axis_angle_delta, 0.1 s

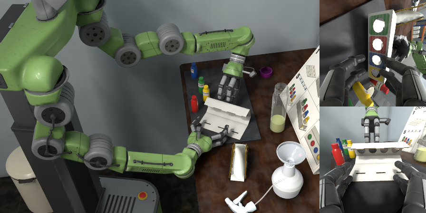R 503 134 38, 32 93 -16, 95 -32 0, 100, tips 18 -58 146, 18 58 146, -18 58 147, -18 -58 147. L 547 263 74, -22 -64 -74, -23 -70 67, 33, tips 18 25 146, 18 -25 146, -18 -25 146, -18 24 146. Base. Camera 675 -1068 1358, -21 68 -70, 98 19 -11

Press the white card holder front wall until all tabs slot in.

right position: -0.3 0.0 -1.4; rotation: -0.98 0.21 0.05 1.1; gripper: 10.0; thumb: 0.0 0.0 0.0; index: 0.0 0.0 0.0; middle: 0.0 -0.2 0.1; ring: 0.0 0.4 0.1
left position: -0.2 -0.5 -1.1; rotation: -0.94 0.31 0.16 3.1; gripper: 3.6; thumb: 0.0 0.1 0.0; index: 0.0 -0.2 0.0; middle: 0.0 -0.2 0.0; ring: 0.0 0.2 0.1
base: 0.0 0.0 0.0
